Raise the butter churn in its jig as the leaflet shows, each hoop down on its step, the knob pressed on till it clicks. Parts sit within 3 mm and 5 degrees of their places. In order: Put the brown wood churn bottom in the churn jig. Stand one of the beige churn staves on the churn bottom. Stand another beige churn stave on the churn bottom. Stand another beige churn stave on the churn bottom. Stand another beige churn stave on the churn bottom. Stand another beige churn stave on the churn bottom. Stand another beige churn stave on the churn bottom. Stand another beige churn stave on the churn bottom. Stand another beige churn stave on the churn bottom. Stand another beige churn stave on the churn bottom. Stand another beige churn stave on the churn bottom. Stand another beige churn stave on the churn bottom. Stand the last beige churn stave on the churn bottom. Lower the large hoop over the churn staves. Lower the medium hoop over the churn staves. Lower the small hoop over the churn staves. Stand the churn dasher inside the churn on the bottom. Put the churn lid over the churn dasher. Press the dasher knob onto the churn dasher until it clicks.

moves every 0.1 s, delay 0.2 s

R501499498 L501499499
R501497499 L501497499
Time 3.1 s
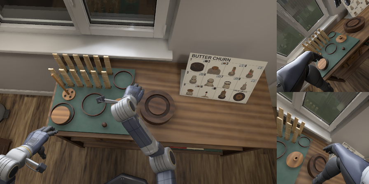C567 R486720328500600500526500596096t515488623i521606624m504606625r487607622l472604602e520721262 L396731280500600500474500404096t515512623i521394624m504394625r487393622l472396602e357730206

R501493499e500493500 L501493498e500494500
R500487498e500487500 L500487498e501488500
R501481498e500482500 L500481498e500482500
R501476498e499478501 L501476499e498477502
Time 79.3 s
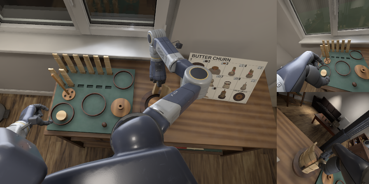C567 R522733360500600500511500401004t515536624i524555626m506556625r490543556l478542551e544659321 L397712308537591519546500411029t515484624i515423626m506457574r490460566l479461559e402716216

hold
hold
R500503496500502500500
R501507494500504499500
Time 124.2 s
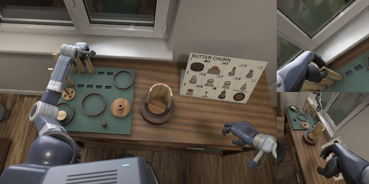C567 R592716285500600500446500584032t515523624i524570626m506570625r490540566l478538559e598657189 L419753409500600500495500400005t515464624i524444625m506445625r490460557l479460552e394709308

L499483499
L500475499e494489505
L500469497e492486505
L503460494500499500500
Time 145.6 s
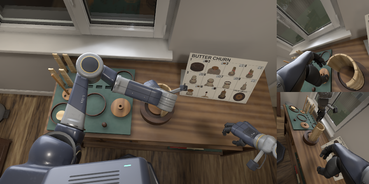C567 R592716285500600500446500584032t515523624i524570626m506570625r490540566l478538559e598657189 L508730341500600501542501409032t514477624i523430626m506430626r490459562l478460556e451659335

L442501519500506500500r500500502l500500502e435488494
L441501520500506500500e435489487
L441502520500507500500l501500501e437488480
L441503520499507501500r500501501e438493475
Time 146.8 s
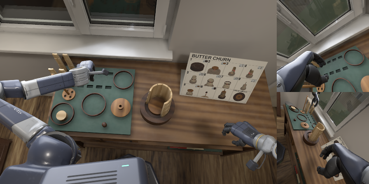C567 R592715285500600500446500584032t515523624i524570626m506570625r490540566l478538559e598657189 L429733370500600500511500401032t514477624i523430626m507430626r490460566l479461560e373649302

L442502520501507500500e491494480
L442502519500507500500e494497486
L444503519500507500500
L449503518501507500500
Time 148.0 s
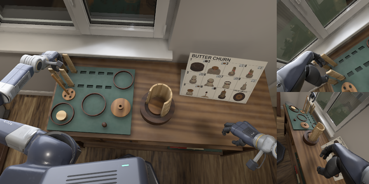C567 R592716285500600500446500584032t515523624i524570626m506570625r490540566l478538559e598657189 L387739385500600500494500400032t514477624i523430626m507430626r490460566l479461560e365656290

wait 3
L501499499
hold
L501499499
hold
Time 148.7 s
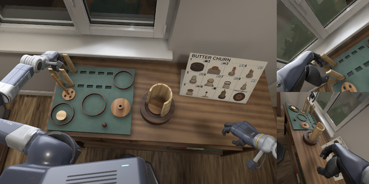C567 R592715285500600500446500584032t515523624i524570626m506570625r490540566l478538559e598657189 L387739385500600500494500400032t514477624i523430626m507430626r490460566l479461560e365656290

hold
L500508500e501503503
L500518500501500500500e502507507
L500523500
L499523500
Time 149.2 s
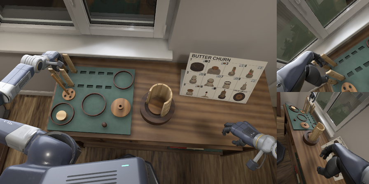C567 R592715285500600500446500584032t515523624i524570626m506570625r490540566l478538559e598657189 L387740385500600500494500400032t514477624i523430626m507430626r490460566l479461560e365657291

L500521499
L499517499
L500509499
hold
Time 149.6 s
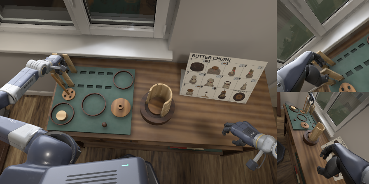C567 R592716285500600500446500584032t515523624i524570626m506570625r490540566l478538559e598657189 L387751386500600500494500400032t514477624i523430626m507430626r490460566l479461560e366662293

hold
Lt501496500i500505500m500505500
Lt501495500m500506500
Li500505500m500506500
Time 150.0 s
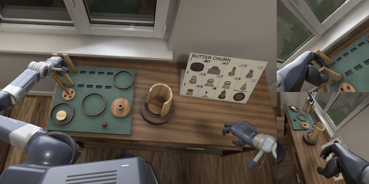C567 R592715285500600500446500584032t515523624i524570626m506570625r490540566l478538559e598657189 L387753386500600500494500400032t514477624i523430626m507430626r490460566l479461560e366664294

Lt500496500i500506500m500506500
Lt500496500i500505500m500506500
Lt500496500i500506500m500506500
Lt500496500i500506500m500506500
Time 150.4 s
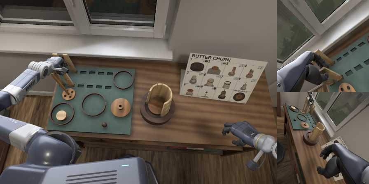C567 R592715285500600500446500584032t515523624i524570626m506570625r490540566l478538559e598657189 L387753386500600500494500400019t515471624i523437626m507437626r490460566l479461560e366664294

Lt500496500i500506500m500506500
Lt500496500i500506500m500506500
Lt500498500i500506499m500506499
Lt500495498i500503498m499503498
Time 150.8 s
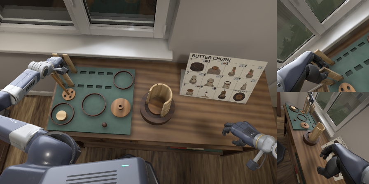C567 R592715285500600500446500584032t515523624i524570626m506570625r490540566l478538559e598657189 L387753386500600500494500400008t515467625i524444626m507444626r490460566l479461560e366664294

Lt501485495i499506497m499506496r500500498l500499498
Lt502476491i498508496m499508495r500500497l501500497
Lt503476491i497510496m499510494
Lm499511494r500500497l501500497
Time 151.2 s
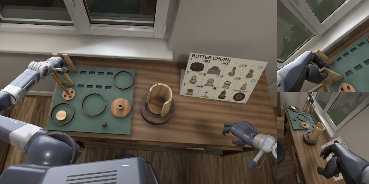C567 R592715285500600500446500584032t515523624i524570626m506570625r490540566l478538559e598657189 L387753386500600500494500400006t515467624i524446625m506446625r490460565l479461559e366664294

Li497511496r500500497
Ll500500498
Lr500500497l500500498
hold
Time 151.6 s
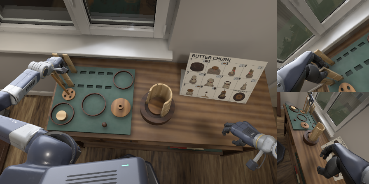C567 R592715285500600500446500584032t515523624i524570626m506570625r490540566l478538559e598657189 L387753386500600500494500400005t515465624i523445625m506446625r490460561l479461555e366664294

Lr500500497l500499498
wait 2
L500492498m499510495r499499499l500499499
L500483498e500488499
L499475498e500483498
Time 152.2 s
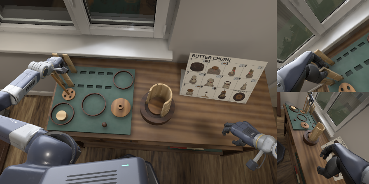C567 R592715285500600500446500584032t515523624i524570626m506570625r490540566l478538559e598657189 L387753386500600500494500400005t515466624i523445625m506446625r491460558l479460553e366664294

L500470497t502478492r500499499l500499499
L504461495
L510457492
L526467485r500498499
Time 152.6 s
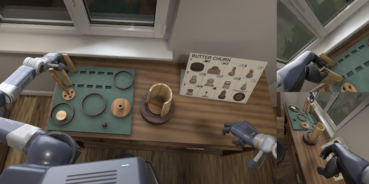C567 R592715285500600500446500584032t515523624i524570626m506570625r490540566l478538559e598657189 L387742385500600500494500400005t515465624i523445626m506446625r490459557l478459552e365657292

L544482477e503481496
L553493474e500497498
L554498474e501504504
L555500474e504504512
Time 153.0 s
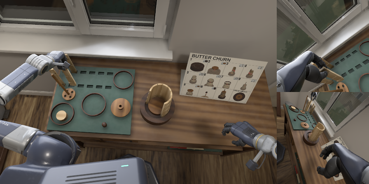C567 R592716285500600500446500584032t515523624i524570626m506570625r490540566l478538559e598657189 L404730376499600501494501400005t515465624i523445626m506446625r490457556l478458551e366647288

L555500474e506504517
L554500474e509506522
L554500473e512508527
L555500473e516509533
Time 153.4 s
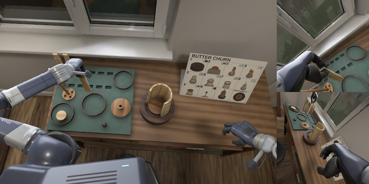C567 R592716285500600500446500584032t515523624i524570626m506570625r490540566l478538559e598657189 L425730367499600501494501400005t515465624i523445626m506446625r490457556l478458551e367649292

L555500474e521510538
L554500474499501500500e528512541
L554500474e535511543
L553500474e545510544
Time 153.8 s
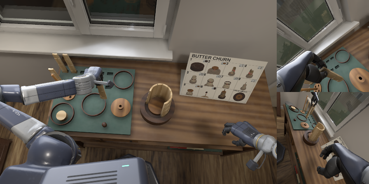C567 R592715285500600500446500584032t515523624i524570626m506570625r490540566l478538559e598657189 L449730356500600501494501400005t515465624i523445626m506446625r490457556l478458551e374653305

L553500473e551511542
L554500473e557512539
L554501473e564514533
L554500474e567513526
